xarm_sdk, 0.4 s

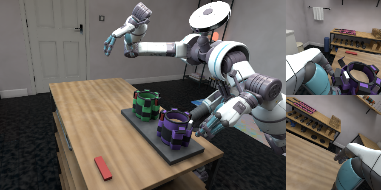R 732 19 259, 0 0 -100, 100 0 0, 119, tips 21 -13 152, 30 130 154, 6 130 155. L 557 602 113, 38 -43 -82, -75 -67 0, 23, tips 21 -28 153, 22 -88 155, 9 -55 92. Camera 980 1054 463, -34 -86 -39, -94 33 10
right.set_servo_cartesian([731.9, 19.2, 259.1, -180.0, 0.0, 90.0])
right.set_gripper_position(850)
right.move_thumb(21.3, -13.5, 151.9)
right.move_index(30.0, 129.6, 153.6)
right.move_middle(5.7, 130.2, 154.5)
left.set_servo_cartesian([557.5, 602.4, 112.8, -179.9, -35.0, -48.3])
left.set_gripper_position(166)
left.move_thumb(21.5, -27.9, 153.4)
left.move_index(22.0, -88.2, 155.1)
left.move_middle(8.9, -54.7, 91.8)

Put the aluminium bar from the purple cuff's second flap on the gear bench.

right.set_servo_cartesian([731.9, 19.1, 259.1, -180.0, 0.0, 90.0])
left.set_servo_cartesian([570.0, 588.4, 116.9, -179.9, -35.0, -48.3])
left.set_gripper_position(163)
left.move_thumb(21.2, -27.6, 153.5)
left.move_index(21.8, -87.8, 155.1)
left.move_middle(8.9, -54.8, 92.4)
